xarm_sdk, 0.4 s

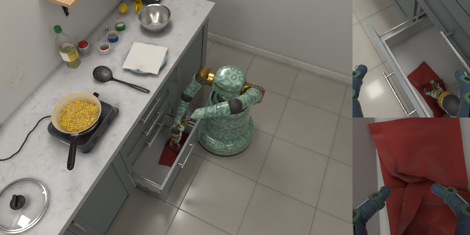R 436 -237 280, 35 6 -94, 4 -100 -5, 39, tips 0 -25 96, 0 24 97. L 534 -170 685, 49 -34 -80, -57 -82 0, 83, tips 0 48 97, 0 -48 97. Camera 1258 266 2193, -47 -27 -84, -45 89 -3
right.set_servo_cartesian([436.1, -237.1, 279.8, -177.2, -20.4, 1.3])
right.set_gripper_position(394)
right.move_thumb(0.0, -25.2, 96.4)
right.move_index(0.0, 24.3, 96.6)
left.set_servo_cartesian([534.4, -170.2, 685.5, -180.0, -36.8, -35.0])
left.set_gripper_position(850)
left.move_thumb(0.0, 48.2, 96.5)
left.move_index(0.0, -47.9, 96.5)

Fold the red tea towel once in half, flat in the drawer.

right.set_servo_cartesian([432.4, -244.9, 281.5, -181.4, -18.9, 3.7])
right.set_gripper_position(450)
right.move_thumb(0.0, -28.1, 96.4)
right.move_index(0.0, 26.8, 96.6)
left.set_servo_cartesian([534.4, -170.1, 685.5, -180.0, -36.8, -35.0])
left.move_thumb(0.0, 47.5, 96.4)
left.move_index(0.0, -47.8, 96.6)
